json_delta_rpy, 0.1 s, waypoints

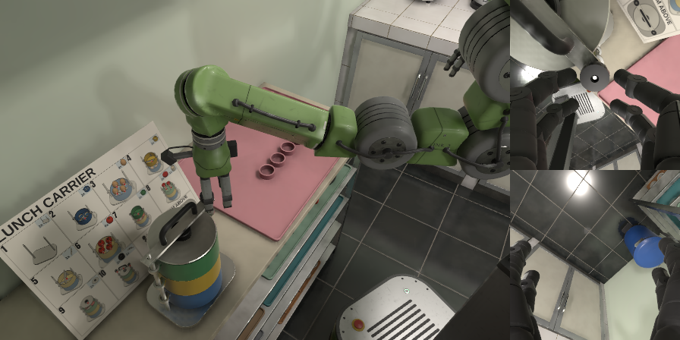R 409 -397 201, 0 0 -100, 42 91 0, 126, tips 18 -74 147, 18 74 147, -18 74 147, -18 -74 147. L 340 553 245, 0 0 -100, 94 -34 0, 37, tips 19 27 146, 18 -27 146, -18 -26 146, -18 25 146. Base. Camera -148 760 859, 59 -37 -72, -53 -85 0

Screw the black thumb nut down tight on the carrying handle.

{"right": {"position": {"x": 0.0, "y": 0.2, "z": 0.1}, "rotation": {"roll": 0.2, "pitch": 0.0, "yaw": 0.0}, "index": {"index_x": 0.0, "index_y": -0.1, "index_z": 0.0}, "middle": {"middle_x": 0.0, "middle_y": -0.1, "middle_z": 0.0}, "ring": {"ring_x": 0.0, "ring_y": 0.1, "ring_z": 0.0}}, "left": {"position": {"x": 4.5, "y": -1.2, "z": -0.4}, "rotation": {"roll": 0.0, "pitch": 0.1, "yaw": 13.2}, "grip": 0.29, "thumb": {"thumb_x": 0.0, "thumb_y": -0.6, "thumb_z": 0.1}, "index": {"index_x": 0.0, "index_y": 1.0, "index_z": 0.0}, "middle": {"middle_x": 0.0, "middle_y": 0.5, "middle_z": 0.4}, "ring": {"ring_x": 0.0, "ring_y": 0.4, "ring_z": 0.6}}, "base": {"forward": -0.3, "left": 0.1, "turn_left": 0.0}}
